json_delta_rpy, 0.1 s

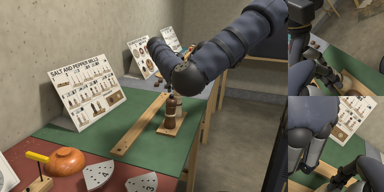R 405 -29 175, 0 0 -100, 99 -11 0, 9, tips 15 34 124, 24 53 124, 6 61 125, -10 41 59, -21 40 54. L 398 91 209, 0 0 -100, 31 95 0, 23, tips 15 -28 124, 24 -66 126, 6 -65 125, -9 -40 66, -22 -39 59. Base. Camera 120 1014 579, 38 -84 -39, -91 -41 2

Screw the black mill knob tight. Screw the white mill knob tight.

{"right": {"grip": 0.00, "thumb": {"thumb_x": -0.1, "thumb_y": -2.7, "thumb_z": 0.9}, "index": {"index_x": -0.1, "index_y": -2.4, "index_z": -0.7}, "middle": {"middle_x": 0.7, "middle_y": 1.3, "middle_z": 0.5}}, "left": {"grip": 0.30}}
